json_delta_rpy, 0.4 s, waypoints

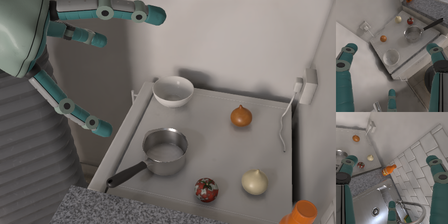R 209 -598 520, 82 -15 -55, -8 -98 16, 142, tips 0 -82 147, 71 41 147, -71 41 147. L 398 3 351, 39 -66 -65, -86 -51 1, 142, tips 0 82 147, 71 -41 147, -71 -41 147. Camera 103 -917 739, 36 64 -68, 87 -49 -1

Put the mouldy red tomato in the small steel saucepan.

{"right": {"position": {"x": 0.3, "y": -2.9, "z": -17.1}, "rotation": {"roll": -0.5, "pitch": 0.6, "yaw": 0.3}, "grip": 0.90, "thumb": {"thumb_x": 0.0, "thumb_y": 11.7, "thumb_z": 0.0}, "index": {"index_x": -9.7, "index_y": -5.6, "index_z": 0.0}, "middle": {"middle_x": 9.7, "middle_y": -5.6, "middle_z": 0.0}}, "left": {"position": {"x": -0.4, "y": -0.2, "z": 0.7}, "rotation": {"roll": -0.1, "pitch": -0.1, "yaw": 0.0}}}
